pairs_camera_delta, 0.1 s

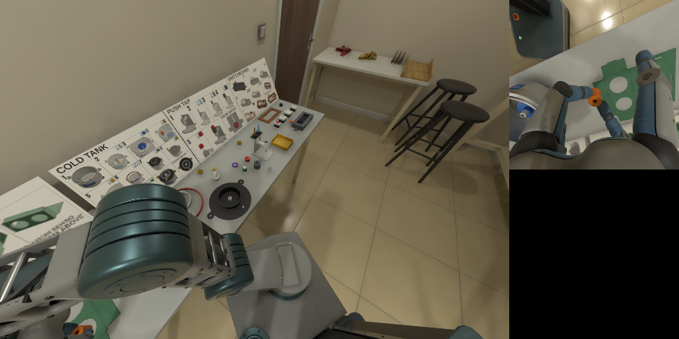R -392 363 377, -1 65 76, -98 -17 12, 18, tips 0 -17 157, 99 0 156, 0 20 157, -97 0 156. Base. Camera 679, 0 -64 -77

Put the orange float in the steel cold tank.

position x=+26 y=-46 z=+12 rotation rx=+0.5 ry=+5.5 rz=+5.8 grip=-15 thumb thumb_x=+0 thumb_y=+6 thumb_z=-3 index index_x=+0 index_y=+0 index_z=+0 middle middle_x=+0 middle_y=-11 middle_z=-5 ring ring_x=+0 ring_y=+0 ring_z=-1 | base forward=+0 left=+0 turn_left=+0.0
